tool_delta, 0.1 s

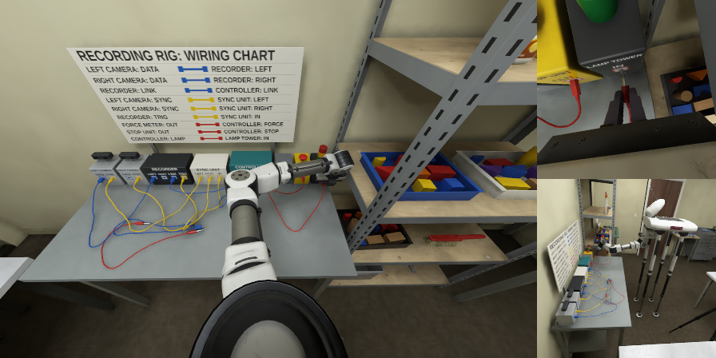R 255 608 574, -1 91 42, 100 0 2, 12. Base. Head 0 46. Camera 673, 0 72 70, 100 0 0

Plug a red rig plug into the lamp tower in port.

R508499504500500500488 B500500500 E501500
